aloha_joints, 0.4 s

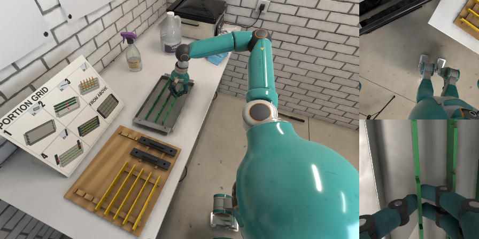R joints 103 124 -82 112 107 -71 25, 403 -507 60, 10 3 -99, 97 -24 9, 0, tips 0 -8 144, 12 7 146, -12 7 146. L joints 168 85 -87 105 -46 115 -15, 367 236 355, 0 0 -100, 19 -98 0, 126, tips 0 75 145, 12 -74 147, -12 -74 147. Torso joints 330. Base. Camera 332 183 730, 5 -62 -79, -99 -10 2
[2.932, 1.475, -1.525, 1.831, -0.796, 2.012, -0.260, 1.00, 0.000, 0.075, 0.145, 0.012, -0.074, 0.147, -0.012, -0.074, 0.147, 1.791, 2.160, -1.425, 1.947, 1.861, -1.245, 0.433, 0.00, 0.000, -0.008, 0.144, 0.012, 0.007, 0.146, -0.012, 0.007, 0.146, 0.330, 0.000, 0.000, 0.000]

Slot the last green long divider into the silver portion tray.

[2.932, 1.475, -1.525, 1.831, -0.796, 2.012, -0.260, 1.00, 0.000, 0.075, 0.145, 0.012, -0.074, 0.147, -0.012, -0.074, 0.147, 1.776, 2.158, -1.442, 1.944, 1.857, -1.216, 0.424, 0.00, 0.000, 0.018, 0.127, 0.012, -0.015, 0.134, -0.012, -0.015, 0.134, 0.330, 0.000, 0.000, 0.000]
